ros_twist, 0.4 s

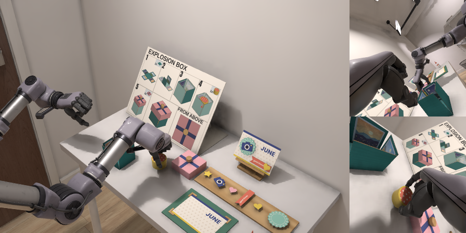R 671 -320 33, 14 -12 -98, 82 56 5, 32, tips 14 14 124, 23 77 126, 5 44 67, -12 40 58, -27 38 54. L 596 -74 162, 17 -80 -58, 2 59 -80, 18, tips 15 -6 120, 21 -35 72, 5 -44 74, -11 -40 66, -27 -38 60. Base. Camera -160 -940 974, 67 45 -59, 54 -84 -1

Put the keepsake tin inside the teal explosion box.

right_twist: {linear: {x: 0.000, y: 0.003, z: 0.055}, angular: {x: 0.00, y: 0.00, z: 0.00}}
right_gripper: {position: 0.017}
right_thumb: {thumb_x: 0.000, thumb_y: 0.000, thumb_z: 0.000}
right_index: {index_x: 0.000, index_y: 0.000, index_z: 0.000}
right_middle: {middle_x: 0.000, middle_y: 0.000, middle_z: -0.004}
right_ring: {ring_x: 0.000, ring_y: 0.003, ring_z: -0.003}
right_little: {little_x: 0.000, little_y: 0.002, little_z: -0.003}
left_twist: {linear: {x: 0.000, y: 0.000, z: 0.000}, angular: {x: 0.00, y: 0.00, z: 0.00}}
left_gripper: {position: 0.018}
left_thumb: {thumb_x: 0.000, thumb_y: 0.000, thumb_z: 0.000}
left_index: {index_x: 0.000, index_y: 0.000, index_z: 0.000}
left_middle: {middle_x: 0.000, middle_y: 0.000, middle_z: 0.000}
left_ring: {ring_x: 0.000, ring_y: 0.000, ring_z: 0.000}
left_little: {little_x: 0.000, little_y: 0.000, little_z: 0.000}
cmd_vel: {linear: {x: 0.000, y: 0.000}, angular: {z: 0.000}}
